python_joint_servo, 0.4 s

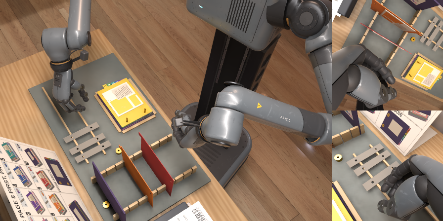R joints 22 73 -42 114 76 -54 37, 494 -238 89, -38 30 -87, 92 20 -34, 14, tips 17 32 124, 25 63 124, 6 62 124, -13 40 66. L joints 30 57 -23 125 99 -91 111, 432 85 257, -50 -79 -36, -34 -20 92, 5, tips 17 -36 124, 24 -58 124, 6 -58 124, -14 -58 121. Torso joints 731. Camera 903 357 1091, -47 -31 -83, -63 77 6
right.servo_j([0.389, 1.269, -0.726, 1.991, 1.320, -0.941, 0.648])
right.gripper.move(0.014)
right.move_thumb(0.017, 0.032, 0.124)
right.move_index(0.025, 0.063, 0.124)
right.move_middle(0.006, 0.062, 0.124)
right.move_ring(-0.013, 0.040, 0.066)
left.servo_j([0.519, 0.999, -0.408, 2.174, 1.725, -1.594, 1.940])
left.gripper.move(0.005)
left.move_thumb(0.017, -0.036, 0.124)
left.move_index(0.024, -0.058, 0.124)
left.move_middle(0.006, -0.058, 0.124)
left.move_ring(-0.014, -0.058, 0.121)
torso.move(0.731)

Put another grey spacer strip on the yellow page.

right.servo_j([0.426, 1.210, -0.756, 1.939, 1.317, -0.894, 0.359])
right.move_index(0.025, 0.062, 0.125)
left.move_thumb(0.017, -0.036, 0.123)
left.move_index(0.024, -0.057, 0.124)
left.move_middle(0.006, -0.058, 0.125)
